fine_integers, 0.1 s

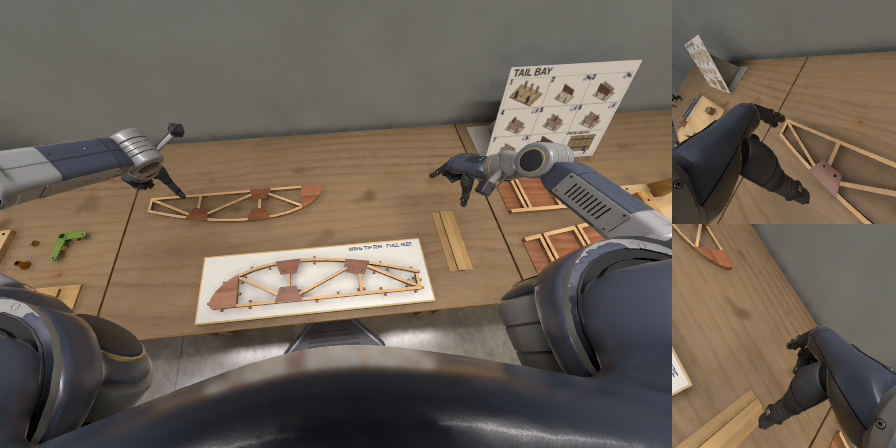R 463 -353 151, 0 0 -100, 87 50 0, 71, tips 15 -13 123, 15 104 124, 6 43 74, -10 40 66, -21 39 60. L 547 424 151, 0 0 -100, -58 -82 0, 96, tips 15 12 123, 24 -105 125, 6 -106 125, -9 -40 66, -21 -39 59. Base. Head -6 63. Camera 97 -6 717, 45 -4 -89, -10 -100 0
46269,-35309,15114,-15766,-27131,-56,7139,1488,-1264,12285,1533,10433,12418,623,4315,7420,-993,4034,6583,-2129,3869,5955,54701,42449,15086,-29897,9520,-36,9600,1528,1219,12297,2395,-10520,12450,644,-10618,12542,-948,-4004,6636,-2115,-3902,5929,0,0,0,-991,10989

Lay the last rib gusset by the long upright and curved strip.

done
